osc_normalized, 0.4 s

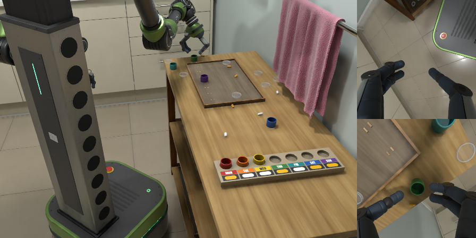R 606 -104 802, 0 2 -100, -16 99 2, 46, tips 0 -32 130, 12 31 131, -12 31 131. L 189 237 687, 34 5 -94, -93 -14 -34, 49, tips 0 34 146, 12 -33 147, -12 -33 147. Base. Camera -733 -982 1482, 67 49 -55, 58 -81 -3

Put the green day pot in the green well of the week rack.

[-0.003, -0.007, 0.002, 0.000, 0.000, 0.000, 0.28, 0.000, 0.000, 0.000, 0.000, 0.000, 0.000, 0.000, 0.000, 0.000, 0.000, 0.000, 0.000, 0.000, 0.000, 0.000, 0.22, 0.000, 0.000, 0.000, 0.000, 0.000, 0.000, 0.000, 0.000, 0.000, 0.000, 0.000, 0.000]
